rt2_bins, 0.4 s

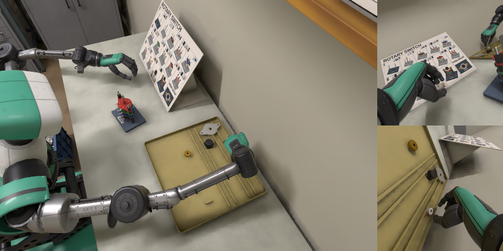R 798 -294 47, 50 -1 -87, 2 100 0, 13, tips 15 27 125, 15 67 126, 6 43 74, -10 40 66, -21 39 59. L 569 224 78, 50 -43 -75, -75 22 -63, 20, tips 15 -30 124, 21 -64 125, 4 -65 125, -12 -65 122, -27 -67 109. Base. Camera 432 -577 806, 27 51 -82, 89 -45 2

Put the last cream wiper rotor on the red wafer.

0 128 127 115 128 128 128 219 128 128 128 128 128 128 128 128 128 128 128 128 128 128 128 128 128 128 128 128 128 202 128 128 128 128 128 128 128 128 128 128 128 128 128 128 128 128 128 128
